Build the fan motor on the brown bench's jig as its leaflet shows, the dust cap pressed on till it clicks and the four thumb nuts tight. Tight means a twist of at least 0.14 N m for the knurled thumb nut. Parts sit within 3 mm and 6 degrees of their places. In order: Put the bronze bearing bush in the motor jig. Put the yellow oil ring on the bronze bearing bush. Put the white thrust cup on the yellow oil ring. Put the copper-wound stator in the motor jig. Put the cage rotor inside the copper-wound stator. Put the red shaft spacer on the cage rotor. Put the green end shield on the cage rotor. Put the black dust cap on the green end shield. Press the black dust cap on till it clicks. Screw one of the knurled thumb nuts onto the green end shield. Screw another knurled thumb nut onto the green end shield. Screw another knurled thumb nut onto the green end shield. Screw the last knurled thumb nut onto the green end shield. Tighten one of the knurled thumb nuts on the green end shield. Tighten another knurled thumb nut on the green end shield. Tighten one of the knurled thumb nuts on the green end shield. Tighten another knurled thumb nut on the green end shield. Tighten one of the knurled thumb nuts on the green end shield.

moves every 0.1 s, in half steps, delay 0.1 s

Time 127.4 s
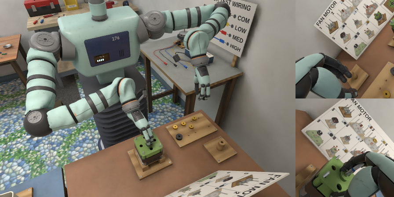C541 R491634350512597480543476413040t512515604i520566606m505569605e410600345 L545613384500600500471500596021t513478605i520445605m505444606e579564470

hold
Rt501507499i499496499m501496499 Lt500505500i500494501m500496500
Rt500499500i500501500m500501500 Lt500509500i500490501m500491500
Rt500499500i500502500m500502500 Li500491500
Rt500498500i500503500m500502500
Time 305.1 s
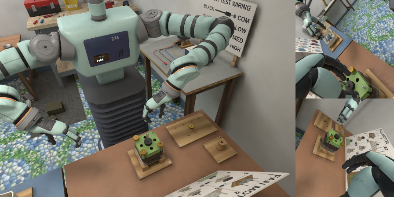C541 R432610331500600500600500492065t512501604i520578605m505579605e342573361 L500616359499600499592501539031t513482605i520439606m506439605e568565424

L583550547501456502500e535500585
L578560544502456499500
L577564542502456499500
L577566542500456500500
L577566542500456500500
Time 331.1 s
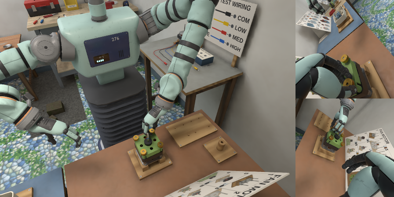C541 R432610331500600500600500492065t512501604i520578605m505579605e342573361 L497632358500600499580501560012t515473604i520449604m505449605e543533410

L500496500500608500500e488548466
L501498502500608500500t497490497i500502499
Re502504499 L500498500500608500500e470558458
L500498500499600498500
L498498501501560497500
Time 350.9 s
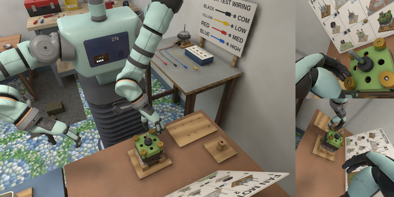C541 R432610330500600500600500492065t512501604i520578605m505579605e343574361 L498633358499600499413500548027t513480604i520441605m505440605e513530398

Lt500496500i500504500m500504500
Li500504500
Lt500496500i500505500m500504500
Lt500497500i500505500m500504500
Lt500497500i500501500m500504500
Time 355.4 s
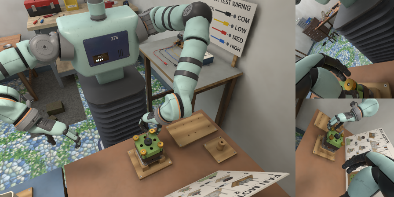C541 R432610330500600500600500492065t512501604i520578605m505579605e342573361 L497632358501600501591500458029t513482605i520440605m506440605e539544401

L499488504501392502500
L499488503498392501500
L501488502498392501500
L501488502498392501500
L503490503500392500500
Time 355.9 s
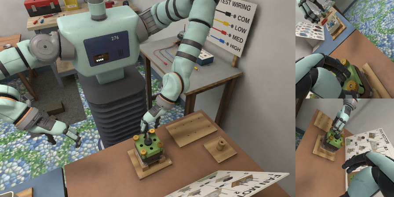C541 R432610331500600500600500492065t512501604i520578605m505579605e342573361 L497630357500600501577500564029t513482605i520440605m506440605e543531411

L503492503500392500500
L506490500499390498500e444484480
L509494497500390500500t499500500m498497501e452502473
L506494500499392498500e448508468
L501488504501400497500
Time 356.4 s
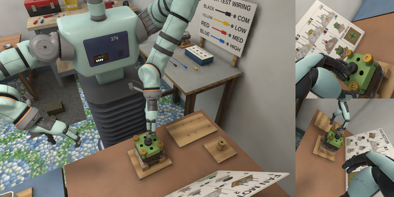C541 R432610331500600500600500492065t512501604i520578605m505579605e343574361 L497628357499600500484500599029t513482605i520440605m506440605e532526407

L496472508501438497500
L495454508
L499448504
L505454502500500500500
L504474501
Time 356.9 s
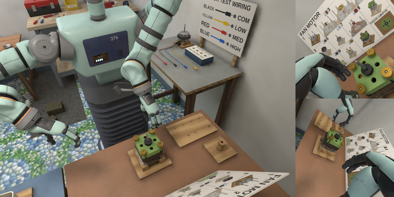C541 R432610331500600500600500492065t512501604i520578605m505579605e342573361 L497619358500600500441500580030t512482605i520440605m505440606e522520408

hold
L499496503
hold
hold
Lt500503500i499496501m500504498
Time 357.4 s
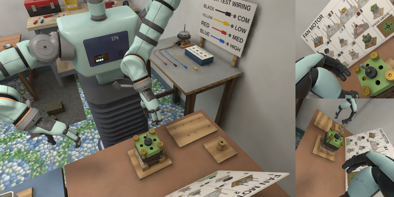C541 R432610330500600500600500492065t512501604i520578605m505579605e342573361 L497616357500600500441500580030t512482605i520440605m505440606e522517409

Lt500511501i498486502m499515489
Lt500521501i496478501m499522473
Lt501525499i496476498m500520466
L501498502t501519497i495484496m501509472
Li496492497m501502484
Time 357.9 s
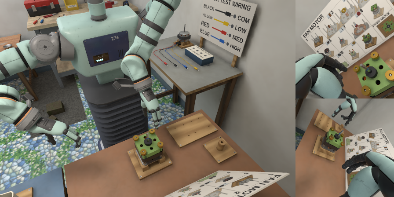C541 R432610330500600500600500492065t512501604i520578605m505579605e342573361 L498616357500600500441500580043t512496606i518423607m504458588e522517409

Lt500505499m500501493
Lm500500495
Lt499499500i499501500
Lt500490500i500506499
L501502504t500487495i500511491
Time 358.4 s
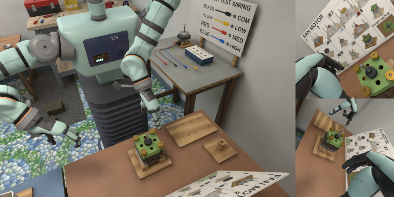C541 R432610330500600500600500492065t512501604i520578605m505579605e342573361 L498616357500600500441500580059t513510603i513415605m505463563e522518409

L503508503t500485489i500510490
L503510501t500487488i500510487
L501512502t500489491i500510493
L501514504t501489496i501510496
L501516504t500497500i500499500
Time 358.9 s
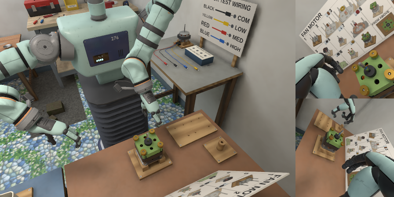C541 R432610330500600500600500492065t512501604i520578605m505579605e342573361 L498619357500600500441500580030t513490592i513432593m505463562e522519408

L501518504t500495498i500504498m500500499
L501518504t500497499i500504499m500501500
L501516504m500501500
L501518504m500500501
L501518502t500501500i500501500m500499500
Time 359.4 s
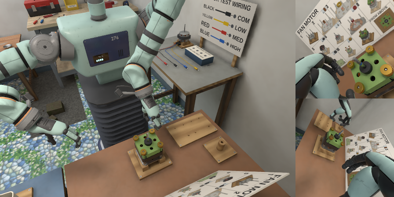C541 R432610330500600500600500492065t512501604i520578605m505579605e342573361 L498625358500600500441500580019t513482590i514439591m505464562e522523405

L501516502t500498499i500503499m500500498
L501516504t500501500i500500501m500500499
L501516504t500498500i500502500
L501514502t501500501i500499501m500500501
L501510502i500499500
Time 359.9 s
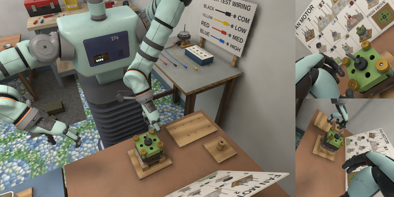C541 R432610330500600500600500492065t512501604i520578605m505579605e342573361 L498630358500600500441500580017t513482590i514441591m505464561e521527402

L501508504
L501508504
L501506502
L501506502
L499506504e509516495
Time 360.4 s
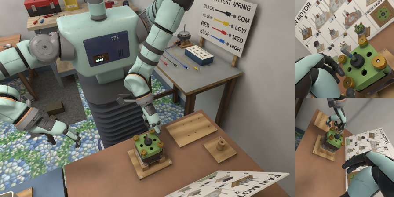C541 R432610330500600500600500492065t512501604i520578605m505579605e342573361 L498633357500600500441500580017t514481591i514440592m505464562e521530400

hold
hold
hold
L501498502
Lt500499500i500501500
Lt500495500i500505500
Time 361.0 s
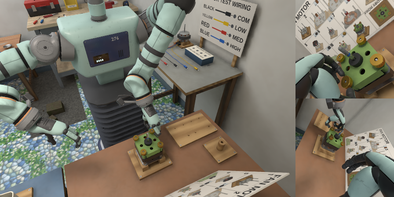C541 R432610330500600500600500492065t512501604i520578605m505579605e342574361 L498635358500600500441500580017t514481591i514440592m505464562e522531400

hold
Li501505500
Li501505500
Lt500499500i501505500
Lt500498500i500500499
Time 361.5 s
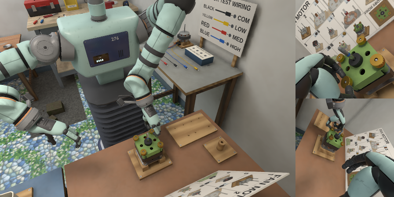C541 R432610330500600500600500492065t512501604i520578605m505579605e342574361 L498635357500600500441500580009t514477591i515446592m505464562e522531400

Lt500498498i500505498
L501498504t501489494i502512493m500500498
L501498504500522500500t502482490i504519489m500500497e542520504
L501498504500556500500t502481490i504520487e587532517
L501498504498578501500t502482491i504520488m500500497
L501498504498584501500t502480489i505521486m500500497
L499498503500584500500e561510533
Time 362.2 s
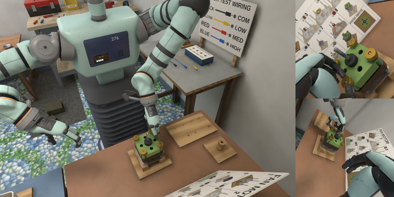C541 R432610331500600500600500492065t512501604i520578605m505579605e342574361 L498635357500600500473500596007t516475590i515446592m505464559e537536404

L499498503500586500500t500481489m500500497
L499498503500586500500
L499498503500586500500t500482490i504520488m500500498
L497498503500564500500t499482489i504520487m500500498
L498498505500528500500
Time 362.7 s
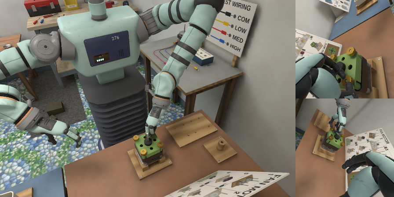C541 R433610331500600500600500492065t512501604i520578605m505579605e342573361 L498635357499600500551501586004t518473590i515448592m505464555e547536411

Li505520486m500499498
hold
Lt499482489
Lt499491495i502511494
Lt500501500i500501500m500501501
Li500499500
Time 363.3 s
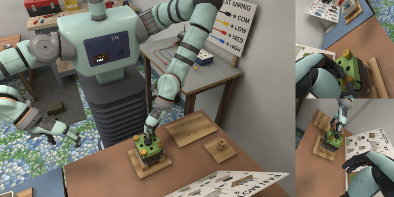C541 R432610330500600500600500492065t512501604i520578605m505579605e342573361 L498634357499600500561501579005t518472590i515448592m505463553e547535411

Lt500502500i500498500
Lt500503500i500497500
Lt500504500i500496500
Lt498507501i499492500m500500504
Lt497506501i499492500m500500505
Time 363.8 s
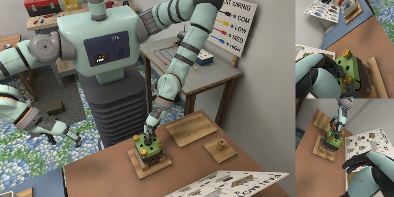C541 R432610330500600500600500492065t512501604i520578605m505579605e342573361 L498635357499600500561501579009t518476590i515445592m505464554e547535411

Lt496504500i499495500m500500505
Li500500499m500500505
L503498501500474500500e497502497
L503498501500434500500i500502500m500500503
L501496502500412500500
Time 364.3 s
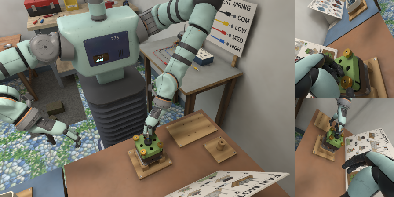C541 R432610330500600500600500492065t512501604i520578605m505579605e342573361 L498635357499600500549500587016t514481591i514440591m505464561e546536410

L505496502499404498500e474508475
L512498498500402500500
L514502493501400502500i497497499e430492459
L508502497500428500500
L499496504499468498500
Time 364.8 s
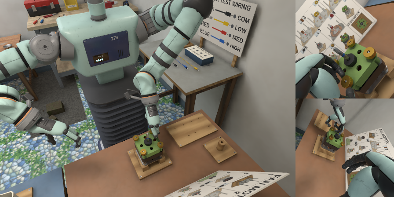C541 R433610330500600500600500492065t512501604i520578605m505579605e343574361 L499635357499600500464500593016t514481590i514441592m505464562e538537404

Li500501500
Li500501500
hold
hold
hold
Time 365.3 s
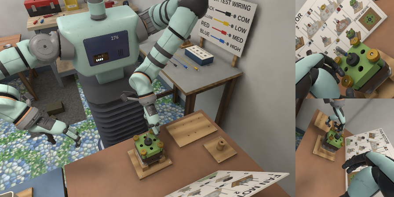C541 R432610331500600500600500492065t512501604i520578605m505579605e342573361 L498635358500600499457501590016t514481590i514441592m505464562e533536402

L504500501
hold
hold
hold
hold
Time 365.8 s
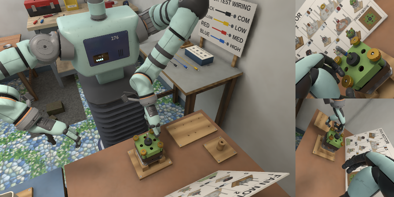C541 R432610331500600500600500492065t512501604i520578605m505579605e342573361 L499635357500600499457501590016t514481590i514441592m505464562e534536402

Lt500497500i500503500
Lt501495500i501505500
Li501505500
Lt500497500i500505500
Lt499502500i500505500
Lt499499499i500503499
L501498502t501490496i502511494m500500498
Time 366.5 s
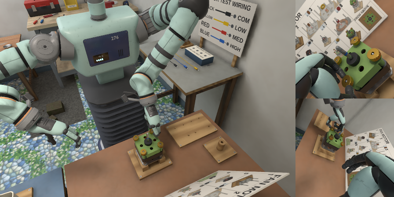C541 R432610330500600500600500492065t512501604i520578605m505579605e342573361 L499635357500600499457501590010t515477591i515446592m505464562e534536402

Lt502482491i504517488m500500497
Lt502481490i504518488
Lt502480489i504520487m500500497
L499496503500504500500t503479489m500500497
L501496502500530500500
L500496500500558500500i504521486m500500497
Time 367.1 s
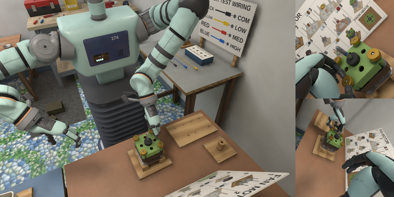C541 R432610331500600500600500492065t512501604i520578605m505579605e342573361 L499635357500600499458500591007t515475590i515447592m505464558e534536402

L500496500500570500500
L498498501500572500500e544504529
L496498501500572500500t499481489i504519487m500500498
L494498502502572499500i504520487
L495498504502572499500t499480488i505521486m500499498
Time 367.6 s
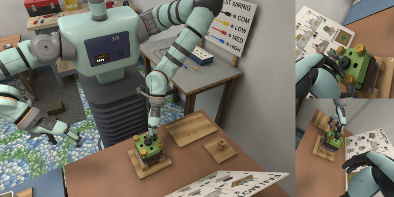C541 R433610331500600500600500492065t512501604i520578605m505579605e342574361 L499635357500600499519501598007t518475591i515448592m505464555e547538409

L495498504500568500500t500481489i504519487
L498498505500542500500i504519487
Lt500481489i505520485m500499499
hold
hold
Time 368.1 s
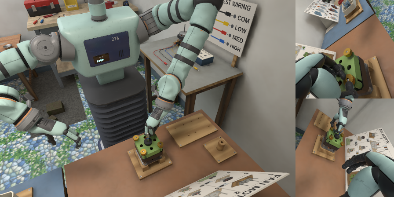C541 R432610330500600500600500492065t512501604i520578605m505579605e342573361 L499635356500600500561500579004t518472590i515449592m505463553e546535411

Lt499486492i504516489
Lt499495498i501506497
Lt500501500i500499500
Lt500502500
Lt500503500i500498500
Lt501504501i500498500
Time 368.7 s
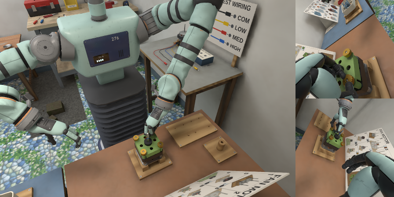C541 R432610330500600500600500492065t512501604i520578605m505579605e342573361 L499635357500600500561500579006t518473590i515448593m505462552e546535411

Lt499506500i499493499m500501502
Lt498506501i499491499m500501505
L497498503t497504500i499491499m500501507
Lt497502501i500496500m500501506
L501498502500492500500i500501500m500500505
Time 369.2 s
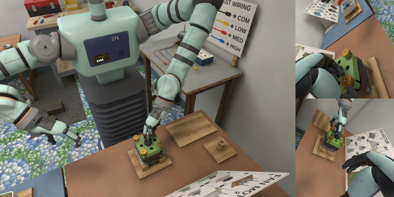C541 R432610331500600500600500492065t512501604i520578605m505579605e342573361 L498635357500600500561500579016t516480590i514439591m505463558e546535410

L501498502501460502500
L499498503500424500500m500500502e504518494
L501498504500406500500t499500500
L508498499500402500500i499500500m500500501e466506470
L515500495500400500500
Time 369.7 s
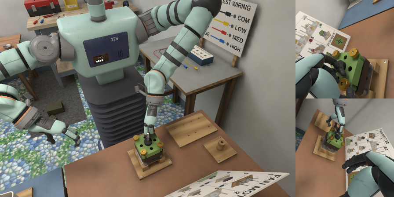C541 R431610331500600500600500492065t512501604i520578605m505579605e342574361 L496635359500600500510500600014t514480591i517444591m505464562e547539409

L516500490500406500500i497496500e428490460
L508502497501444502500i498499499
L501496502500480500500
hold
hold
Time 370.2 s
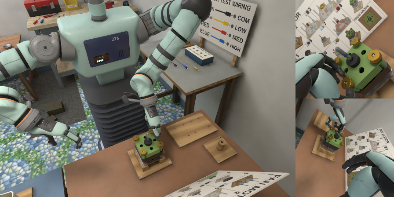C541 R433610330500600500600500492065t512501604i520578605m505579605e343574361 L498635357499600500457500590016t514481591i514441591m505463562e535537402

hold
hold
Lt501495500i501505501
hold
hold
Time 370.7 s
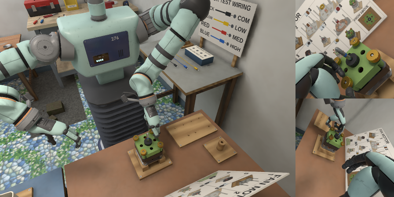C541 R432610330500600500600500492065t512501604i520578605m505579605e342574361 L498635357499600500457500590013t514479591i514443592m505463562e535537402

Lt500502500i501505500
Li500506499
Lt500499498i500504498
Lt501490496i502509495m500500498
Lt501484493i503514491m500500497
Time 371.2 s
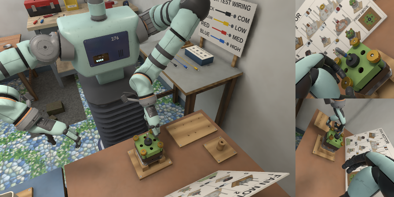C541 R432610330500600500600500492065t512501604i520578605m505579605e342574361 L498635357499600500457500590010t514478590i515448592m505463562e535537402

Lt501484493i503515491
Lm500500497
L501496502500516500500t501483492i502517489m500500497
L501498502500546500500t502481490i504519487
L501498502500564500500t501485493i503516491m500500497e554510527
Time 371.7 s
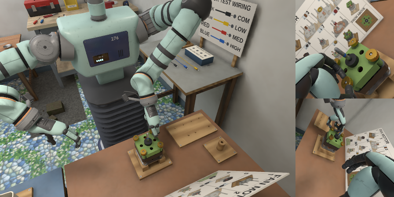C541 R432610330500600500600500492065t512501604i520578605m505579605e342573361 L498635357500600500467500594008t515476590i515447592m505463558e536537402

L501498502500570500500t499488495i502513493
L501498502500572500500t497490496i502512494m500500498e540502528
L501498502500572500500t497488494i503514492m500500498
L503498503500572500500t498484492i504516490m500500498
L499498504501574502500t497484492i504517489m500499498
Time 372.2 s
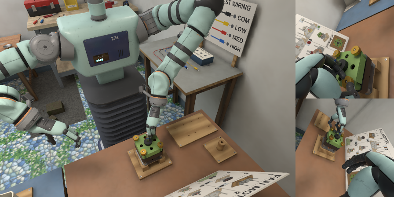C541 R432610331500600500600500492065t512501604i520578605m505579605e342574361 L498635357500600500525500597006t519474590i515449592m505463555e548538410

L497500503502558499500t495484490i505520486
L499498503501528497500t495482489i506522483
hold
Lt494481488i506523483
hold
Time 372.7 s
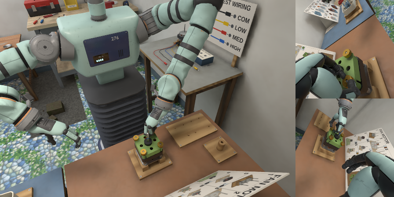C541 R432610330500600500600500492065t512501604i520578605m505579605e342573361 L498635357500600500561500579004t523472590i515448593m505462553e547536411

Lt497490495i503513493
Lt500500499i500500499
Lt500501500i500499500
Lt499502500i499498500
Lt499503500i499497500
Lt500504500i500497499
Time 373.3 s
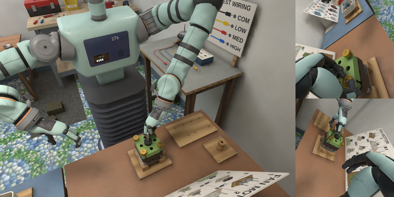C541 R432610330500600500600500492065t512501604i520578605m505579605e342573361 L498635357500600500561500579006t523473590i514447593m505462553e547536410

Lt496507500i499493498m500501503
Lt494506501i500495499m500500505
Lt493504500m500500505
Lt495502500m500500505
L501498502500478500500t497501500i500501500m500500504
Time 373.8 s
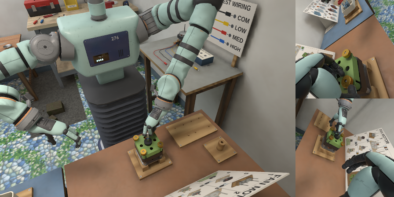C541 R432610330500600500600500492065t512501604i520578605m505579605e342573361 L498635357500600500561500579016t518480591i514440592m505463557e546536410

L501498502500440500500t498500500m500501504e513520500
L501498504500414500500
L505498502500404500500t499500500i499500499e481518477
L511500496498400501500i497499499
L516500490498400501500e436494459
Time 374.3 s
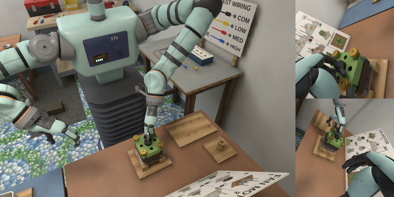C541 R431610331500600500600500492065t512501604i520578605m505579605e342574361 L496635358500600501519499598015t515480590i517443592m505464562e546540408

L518500491502422499500i496497499
L504498501502464499500i499499500
L498494507500490500500
hold
hold
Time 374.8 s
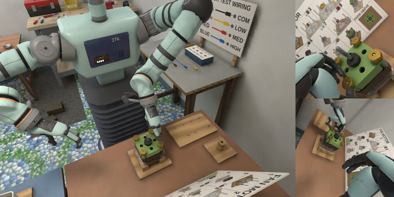C541 R433610330500600500600500492065t512501604i520578605m505579605e343574361 L499635357500600500457500590016t514481591i514440591m505464562e536538402

L500498500
Lt500497500i500503500
Lt500495500i500505500
hold
Lt500501500i501505500
